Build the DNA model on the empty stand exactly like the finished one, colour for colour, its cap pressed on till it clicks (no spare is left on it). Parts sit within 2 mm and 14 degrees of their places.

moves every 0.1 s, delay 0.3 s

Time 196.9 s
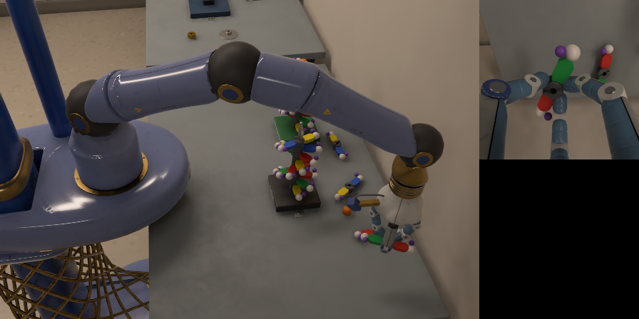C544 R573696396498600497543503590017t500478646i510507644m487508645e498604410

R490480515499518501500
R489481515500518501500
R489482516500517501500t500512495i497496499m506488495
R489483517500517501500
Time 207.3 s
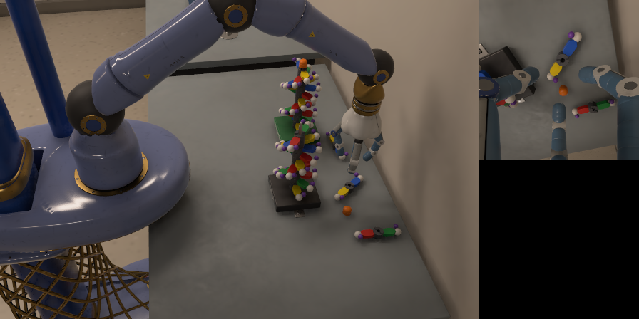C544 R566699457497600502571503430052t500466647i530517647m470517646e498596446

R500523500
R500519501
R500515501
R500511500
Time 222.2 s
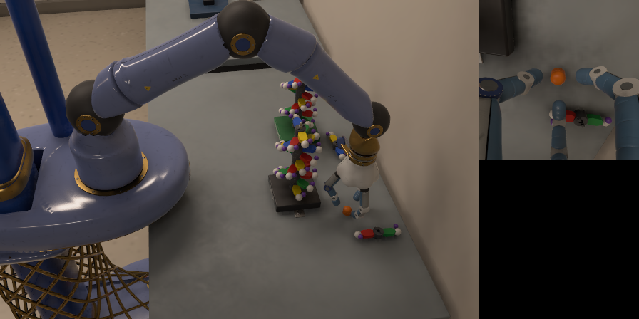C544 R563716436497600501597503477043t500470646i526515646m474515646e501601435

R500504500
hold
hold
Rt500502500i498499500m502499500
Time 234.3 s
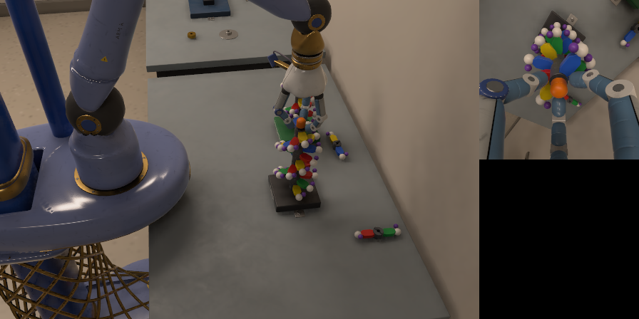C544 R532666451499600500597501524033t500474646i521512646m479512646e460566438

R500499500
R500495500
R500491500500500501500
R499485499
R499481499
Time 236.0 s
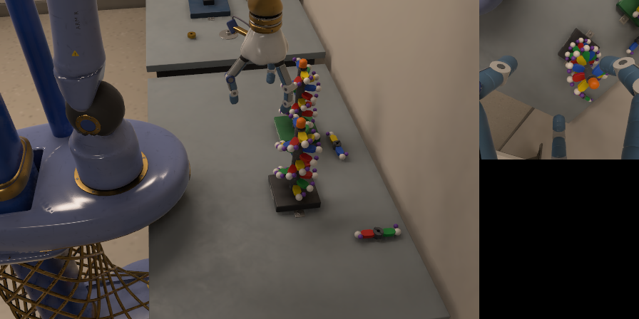C544 R508645448498600499597502524107t500437647i553531647m447531647e434560439

R488498498t500494500
R492499498t500496499
R495500499t500498499
hold
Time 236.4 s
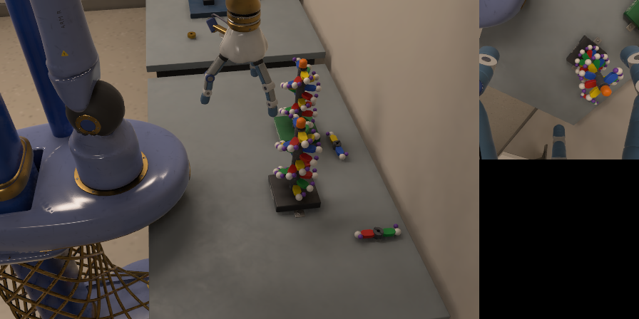C544 R500643447498600499597502524142t500420647i570541646m429541646e423560439

hold
R501500500
hold
hold
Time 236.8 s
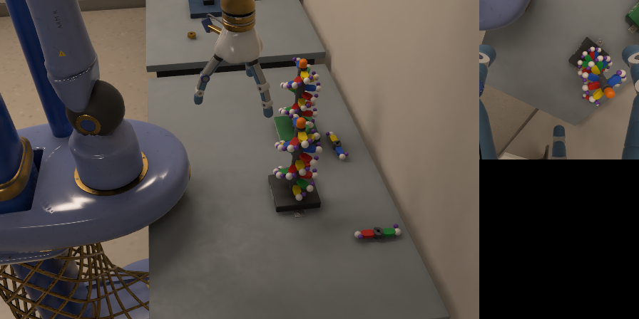C544 R498643447497600499597503524142t500418646i571541646m429541646e421560440

hold
hold
hold
hold
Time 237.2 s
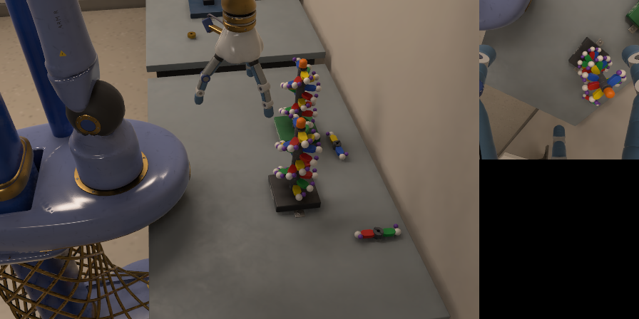C544 R498643447497600499597503524142t500418646i571541646m429541646e421560440

hold
hold
hold
hold
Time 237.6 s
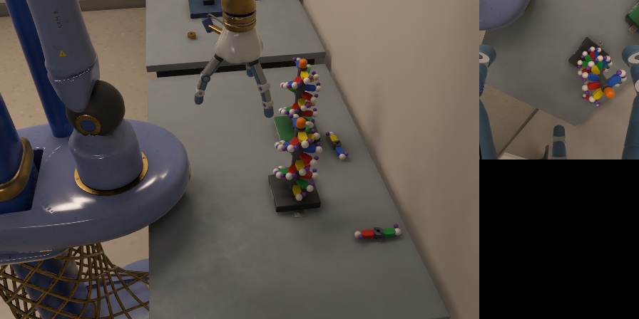C544 R498643447497600499597503524142t500418646i571541646m429541646e421560440

done
